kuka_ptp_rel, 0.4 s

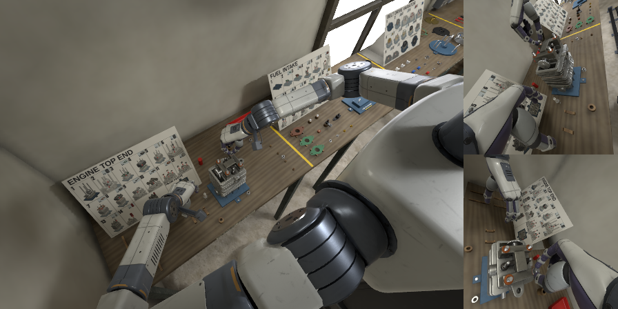R joints 60 21 -89 100 38 -55 39, 481 72 228, 0 0 -100, 65 76 0, 0, tips 13 36 123, 20 57 125, 6 44 70, -10 40 62, -21 39 56. L joints 20 72 -55 109 72 -29 -19, 418 296 169, 0 0 -100, -67 74 0, 81, tips 15 2 124, 24 -95 125, 6 -95 125, -10 -40 66, -21 -39 59. Torso joints 938. Base. Camera 88 344 950, 44 -31 -84, -58 -82 0

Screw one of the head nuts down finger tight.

R: PTP_REL {A1 -3.84, A2 -3.04, A3 2.31, A4 1.62, A5 -11.86, A6 -12.77, A7 19.00}
R: SET_thumb({thumb_x 2.3, thumb_y 1.4, thumb_z -0.7})
R: SET_middle({middle_x 0.0, middle_y 0.0, middle_z -2.7})
R: SET_ring({ring_x 0.1, ring_y -0.2, ring_z -2.5})
R: SET_little({little_x -0.5, little_y 0.0, little_z -1.6})
L: PTP_REL {A1 0.07, A2 -0.14, A3 0.00, A4 -0.09, A5 -0.06, A6 -0.12, A7 0.03}
